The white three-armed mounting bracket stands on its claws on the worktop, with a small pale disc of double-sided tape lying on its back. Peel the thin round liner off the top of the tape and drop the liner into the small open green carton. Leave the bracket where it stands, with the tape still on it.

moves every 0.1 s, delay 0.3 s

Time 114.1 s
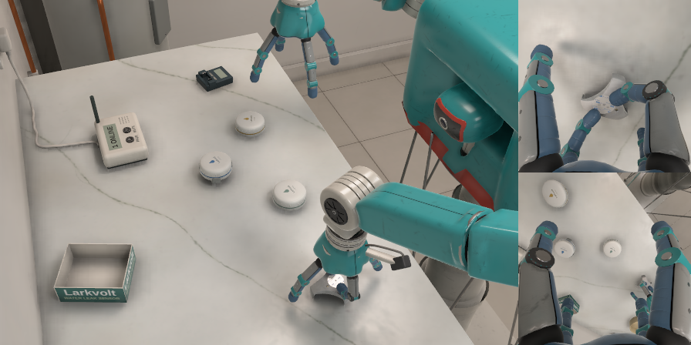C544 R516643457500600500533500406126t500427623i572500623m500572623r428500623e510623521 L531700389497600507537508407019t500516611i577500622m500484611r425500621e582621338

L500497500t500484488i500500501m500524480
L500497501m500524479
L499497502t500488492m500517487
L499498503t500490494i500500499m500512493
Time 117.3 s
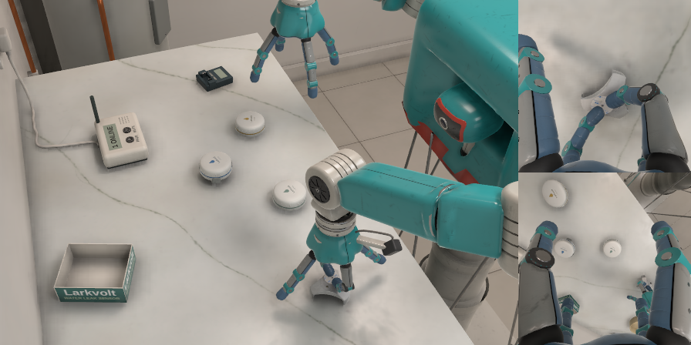C544 R516643457500600500533500406126t500427623i572500623m500572623r428500623e510623521 L530700389504600491537490408008t500511612i590500614m500490611r408500613e575619346

Li503500497
L501499500502500500500i502500498m500498502
L501499500504500501500t500501499m500496502
L502499499504500502500t500502499m500495502
L502499498i504500496m500494502
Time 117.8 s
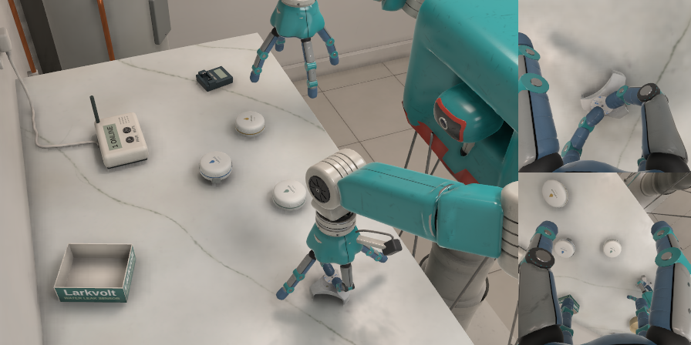C544 R516643457500600500533500406126t500427623i572500623m500572623r428500623e510623521 L530700389503600491537490408009t500511611i593500612m500489610r408500613e575619346

L502499497501500501500t500505499m500492502
L502499497t500504500
L502498498501500500500t500507500m500490502
L501496500502500500500m500491502
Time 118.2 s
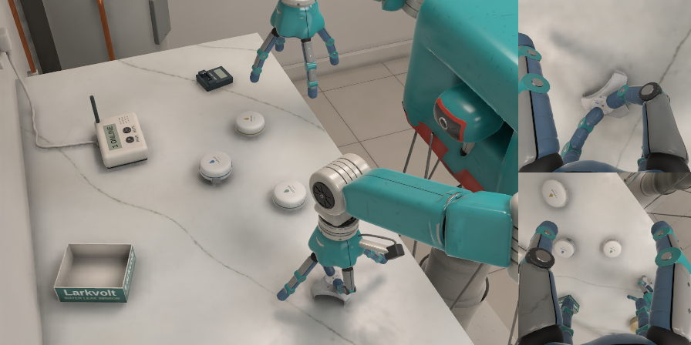C544 R516643457500600500533500406126t500427623i572500623m500572623r428500623e510623521 L530700389502600496537495407011t500513611i592500613m500488610r408500613e577620343

L500494502502500501500t500507500m500493501
L499494503502500501500t500506500m500499499
L499495504t500506500
L498497505
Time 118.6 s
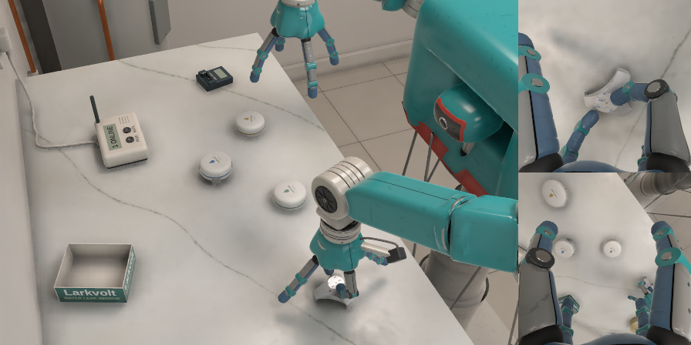C544 R516643457500600500533500406126t500427623i572500623m500572623r428500623e510623521 L530700388501600498537497407027t500519611i592500612m500479612r408500613e578620342

L499498504t500501500
L500498502
Lt500498500
Lt500498501
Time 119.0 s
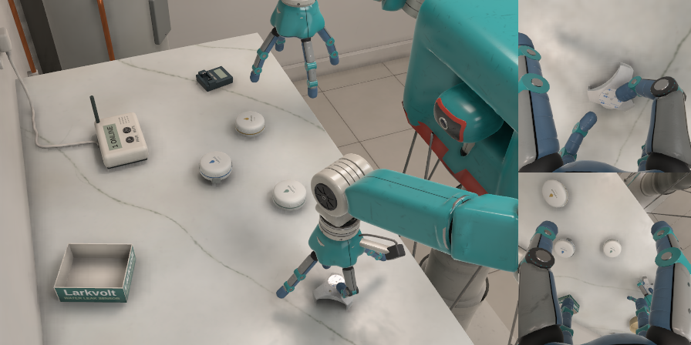C544 R516643457500600500533500406126t500427623i572500623m500572623r428500623e510623521 L529699390501600500537499407035t500526611i592500612m500478611r408500613e578620342

Lt500497501
hold
Lt500498500
Lt500498500
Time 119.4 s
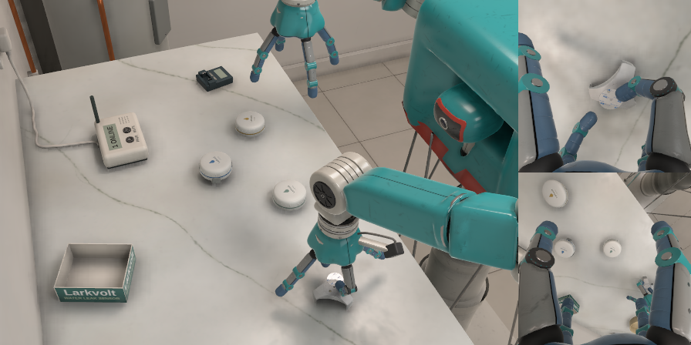C544 R516643457500600500533500406126t500427623i572500623m500572623r428500623e510623521 L529699390501600500537499407033t500525611i592500612m500478611r408500613e577620342

L501498500502500501500t500494500m500505500r495500496
L500499498505500503500t500495500
L500498496507500504500t500496500m500505500
L500498496508500504500t500496500m500505500
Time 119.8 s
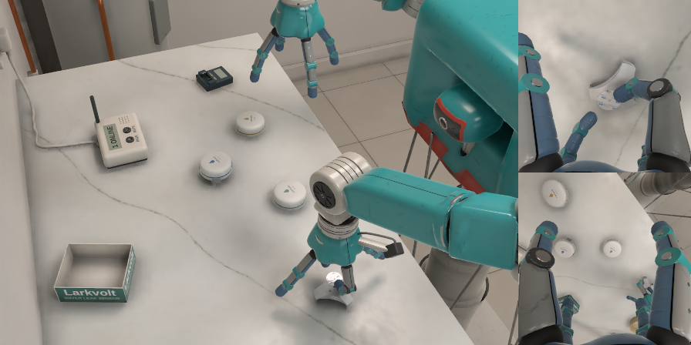C544 R516643457500600500533500406126t500427623i572500623m500572623r428500623e510623521 L529699390501600500537499407031t500522611i592500612m500478611r408500613e577620342

L500499496509500503500t500496500m500505500
L500499496509500503500t500500499m500501499
L500498496509500504500t500498498i503500497m500505497r501500500
L500498496509500504500t500496497i500500499m500508495r504500503
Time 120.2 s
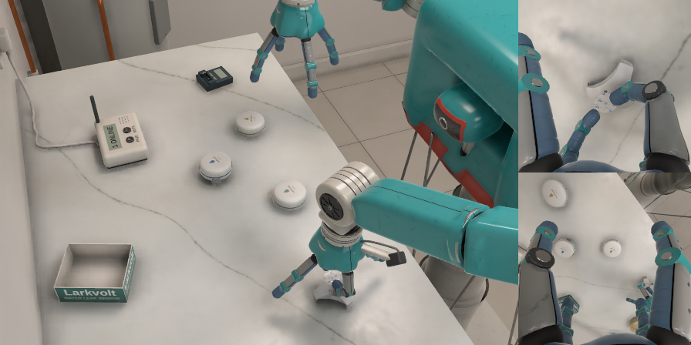C544 R516643457500600500533500406126t500427623i572500623m500572623r428500623e510623521 L529699389496600509536510407020t500517612i592500612m500483611r404500609e581621338

L500498496509500504500t500496497i497500502m500507496r506500505
L500499496509500504500t500495497i496500503r506500505
L500499497507499503500i497500502m500507496r504500503
L500498499504499502500i498500501r503500502
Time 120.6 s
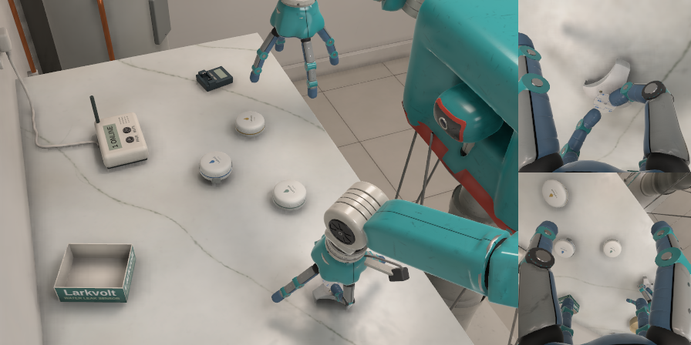C544 R516643457500600500533500406126t500427623i572500623m500572623r428500623e510623521 L528699388491597522536524410019t500516611i591500613m500484611r407500611e587625332

hold
L501498500
Lr503500502
hold
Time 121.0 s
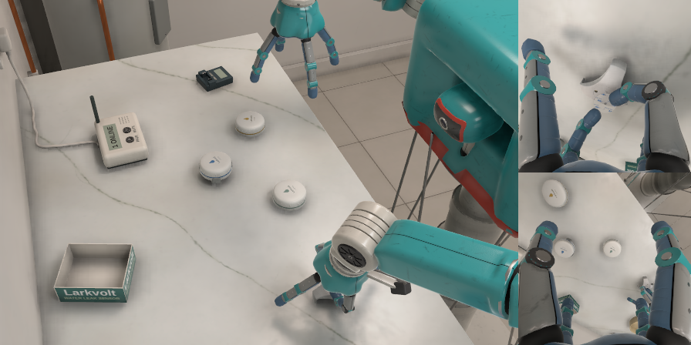C544 R516643457500600500533500406126t500427623i572500623m500572623r428500623e510623521 L528699386487594532535534413018t500516612i584500618m500484611r414500617e591627328

hold
L501499501
L501500501
L501501500
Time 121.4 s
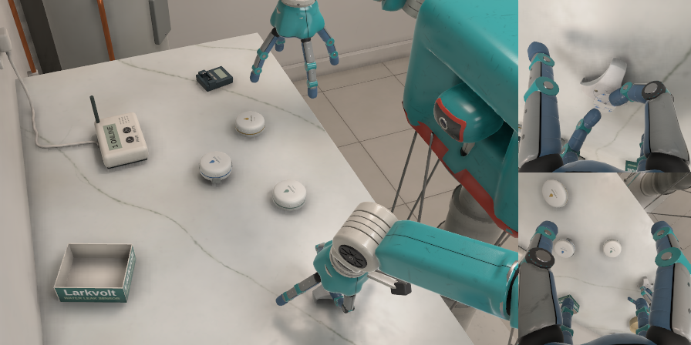C544 R516643457500600500533500406126t500427623i572500623m500572623r428500623e510623521 L528699386487594532535535413018t500516612i581500620m500484611r416500618e591627328

L501501500
L501502500
hold
L501503500
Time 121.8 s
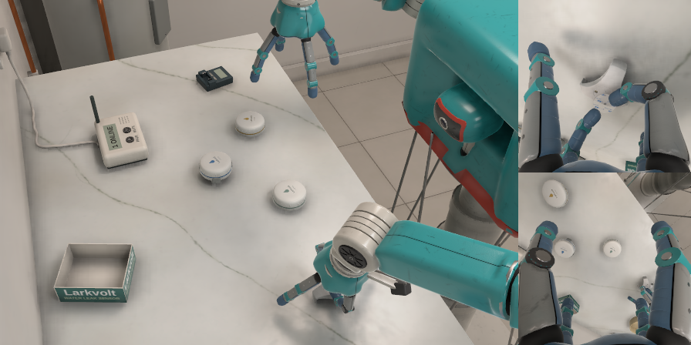C544 R516643457500600500533500406126t500427623i572500623m500572623r428500623e510623521 L528699386487594532535535413018t500516611i581500620m500484612r417500619e591627328

hold
L501504501
hold
L501504500
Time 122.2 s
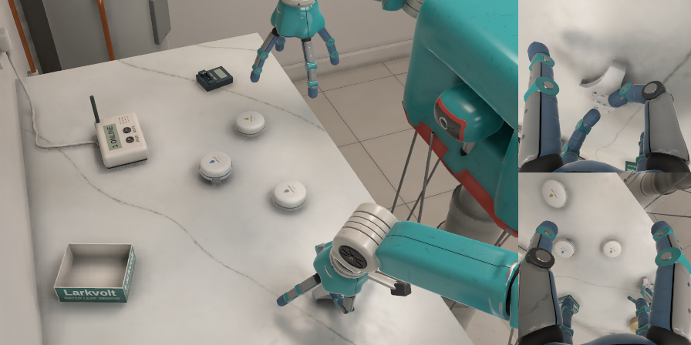C544 R516643457500600500533500406126t500427623i572500623m500572623r428500623e510623521 L528699386487594532535535413018t500515610i581500620m500483612r417500619e591628328

hold
hold
L501505500
L501506500
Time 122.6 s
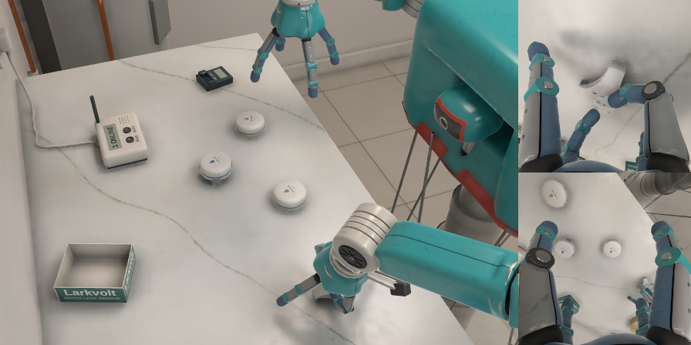C544 R516643457500600500533500406126t500427623i572500623m500572623r428500623e510623521 L528699386486594532535534413018t500514610i581500620m500483612r417500619e591628328

L501507500
R500499500 L501507501
L501508501
L502507501
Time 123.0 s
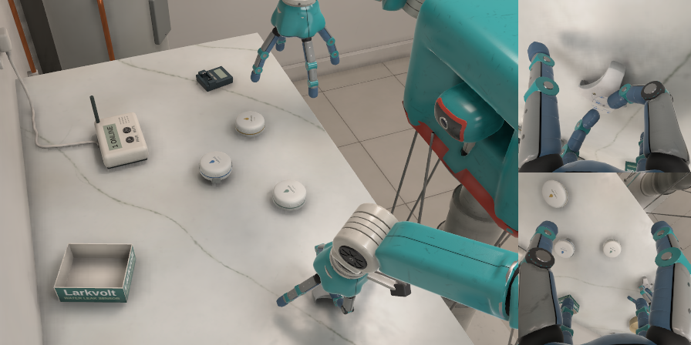C544 R516643457500600500533500406126t500427623i572500623m500572623r428500623e510623521 L528700386486594532535534413018t500514609i581500620m500482612r417500619e591628328

L502507500
hold
L502505501t500504506i503500498m500504499
hold
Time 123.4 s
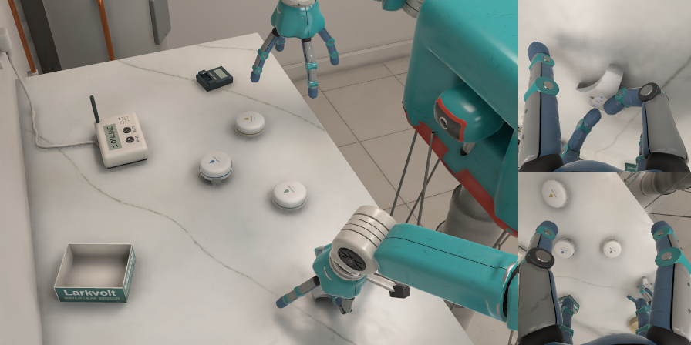C544 R516643457500600500533500406126t500427623i572500623m500572623r428500623e510623521 L527701386486594532535534413007t500508604i581500620m500487610r417500619e591628328

Lt500504506
Lt500506507i514500490m500495504r489500492
L501505501t500508508m500493504
Lt500509509i512500491m500492505
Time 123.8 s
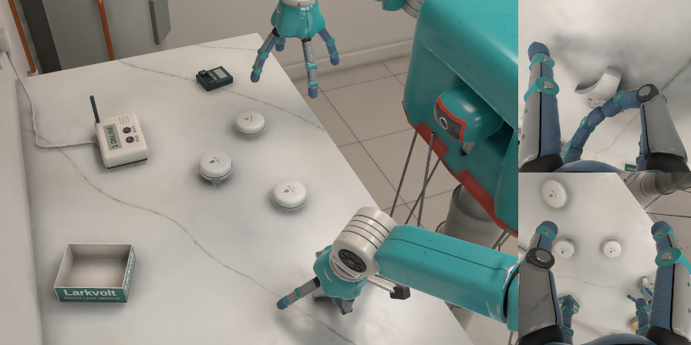C544 R516643457500600500533500406126t500427623i572500623m500572623r428500623e510623521 L528701386486594532535534413000t500506603i581500620m500492608r417500619e591629328

Lt500511510i505500496
Lt500512510i503500497m500495504r496500497
Lt500513511i503500497m500496503r497500497
Lt500514511
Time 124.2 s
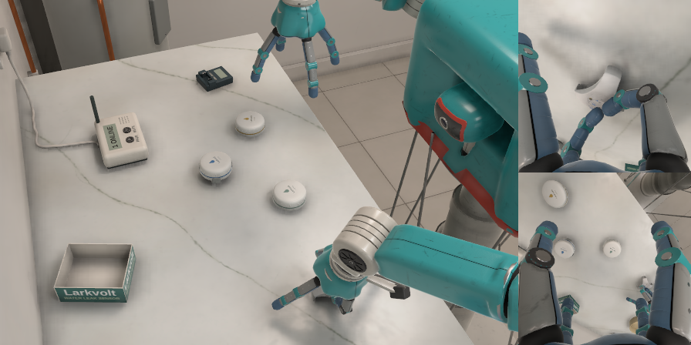C544 R516643457500600500533500406126t500427623i572500623m500572623r428500623e510623521 L528701386486594532535535413004t500506604i592500612m500489610r408500612e591629328

Lt500514512r497500497
Lt500516512m500500501r498500498
Lt500517513m500502499
Lm500504498r497500497
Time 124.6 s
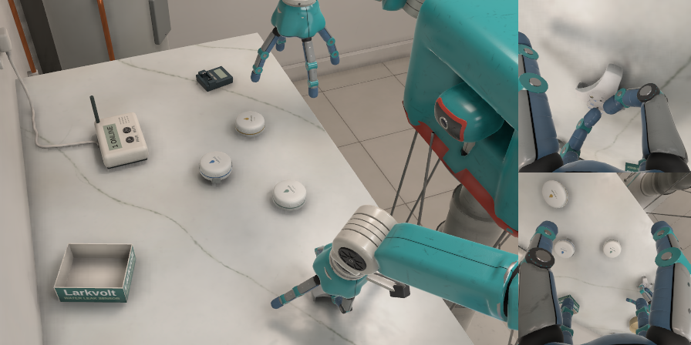C544 R516643458500600500533500406126t500427623i572500623m500572623r428500623e510623521 L527701387486594532535535413011t500508606i593500611m500484613r407500611e591628328

Lt500507506m500505497r497500497
L502509499t500502502i501500499m500507495r498500498
Lt500499501i499500501m500509494r501500501
L502507500501501499500t500500502i496500503m500509494r503500503
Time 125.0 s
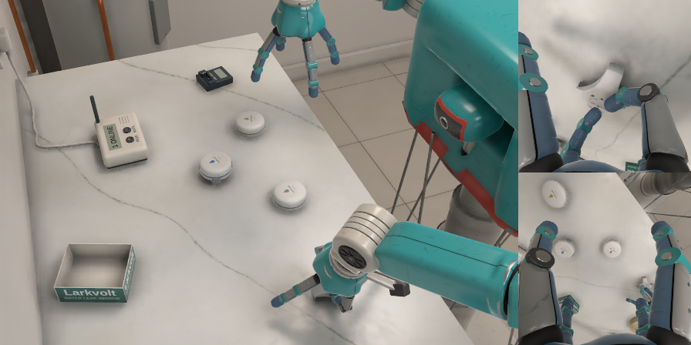C544 R516643458500600500533500406126t500427623i572500623m500572623r428500623e510623521 L527700387486594531535534413010t500509608i593500611m500486612r407500611e591628329

Lt500501504i495500504r505500503
Li495500504m500505498r505500504
Li494500504r505500503
Lt500502505i496500503r506500504
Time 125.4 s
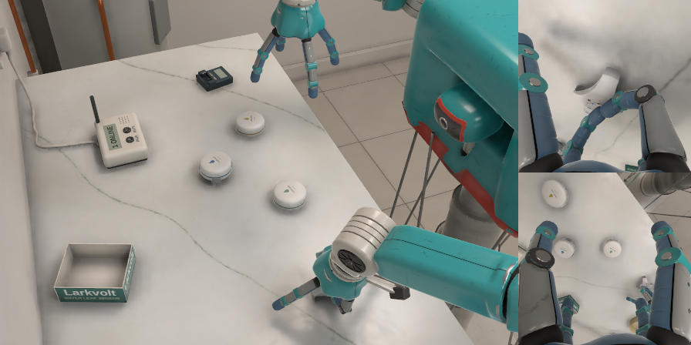C544 R516643457500600500533500406126t500427623i572500623m500572623r428500623e510623521 L528701386487594532534534413000t500504603i591500613m500493607r410500614e591629329

Lt500502504r503500502
Lt500501504i498500501m500505497
L501504501i499500500
hold
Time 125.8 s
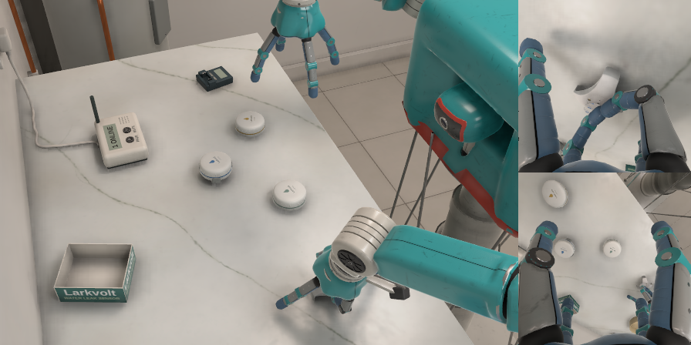C544 R516643457500600500533500406126t500427623i572500623m500572623r428500623e510623521 L528701386487594532534534413000t500504604i585500617m500494608r418500619e591629328

L501502501i497500501
L501501501i495500503m500506497
L501500501t500501503i494500503
L501499501t500505506i511500493m500497503r488500491
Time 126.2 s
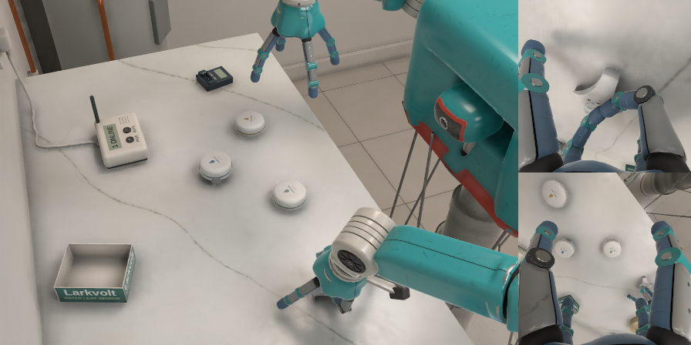C544 R516643457500600500533500406126t500427623i572500623m500572623r428500623e510623521 L528701386487594532534534413000t500504604i584500618m500494608r418500619e591629328

L501498501t500506506
Lt500508507
Lt500508507i507500495r495500496
L502501500t500508507i504500496r497500497
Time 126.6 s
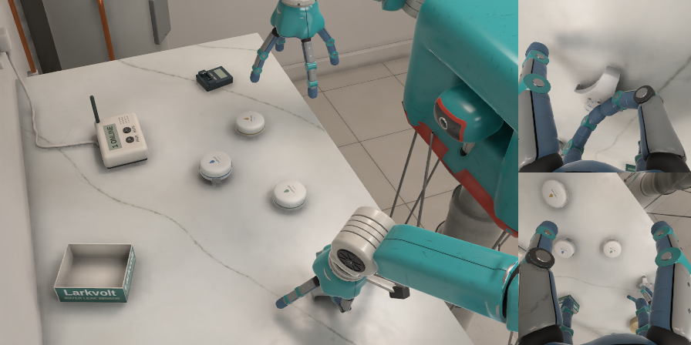C544 R516643457500600500533500406126t500427623i572500623m500572623r428500623e510623521 L528701386487594532534534413000t500505606i585500618m500493610r414500617e591629328

Li503500497r497500497
Lt500508507i503500497r497500497
L502502500
L502501500r494500495
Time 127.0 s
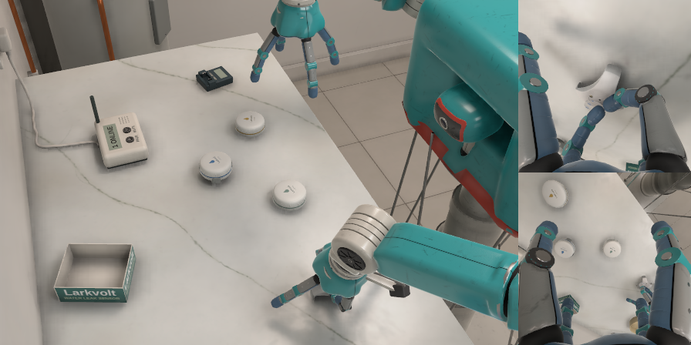C544 R516643457500600500533500406126t500427623i572500623m500572623r428500623e510623521 L527700387487594532534535413003t500507609i593500612m500491611r407500612e591628328

L502500500t500508506
L502500500t500508506r497500497
L502499500r498500498
L501499500
L501498501498500499500t500512503m500494500r497500497
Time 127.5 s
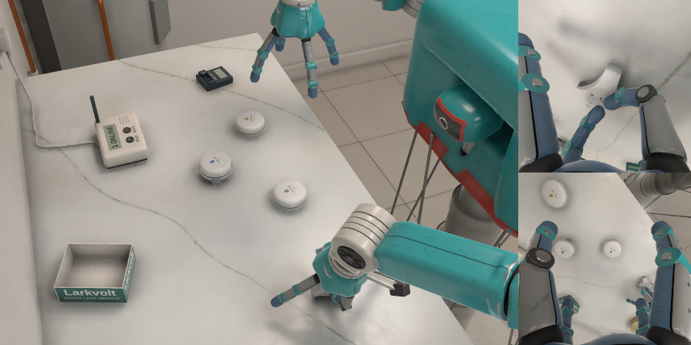C544 R516643457500600500533500406126t500427623i572500623m500572623r428500623e510623521 L528699387487594532534534413005t500509611i592500612m500491611r405500610e591628328

L500498504493500497500t500512503r497500497
L499499506488500495500t500511502
L498499507486500494500t500510501m500495500r498500498
L498498507485500494500t500509499m500494500
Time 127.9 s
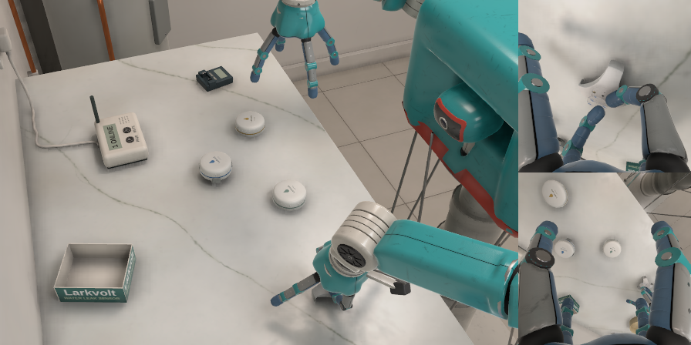C544 R516643457500600500533500406126t500427623i572500623m500572623r428500623e510623521 L528699387488594531535533412009t500513613i592500612m500490611r406500610e591627329

L499497507485500494500t500508498m500494500
L499496507487505495500t500501498m500495500
L499497505493519497500t500496498e488495514
L500498502498534499500t500494499
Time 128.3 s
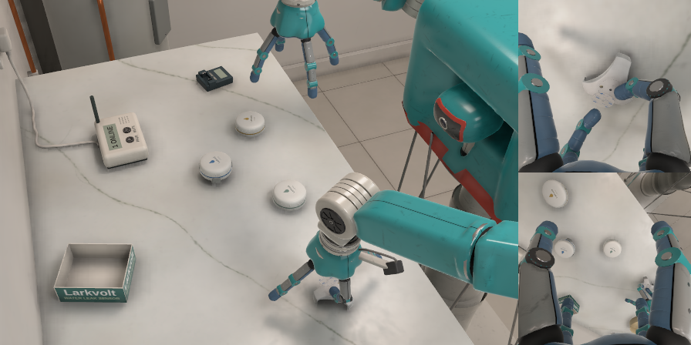C544 R516643457500600500533500406126t500427623i572500623m500572623r428500623e510623521 L527699389495599512537513408028t500525614i592500612m500483611r406500610e582623337

L501499500500545500500
L502499500501552500500
L501499500501555500500
L501498500501555501500
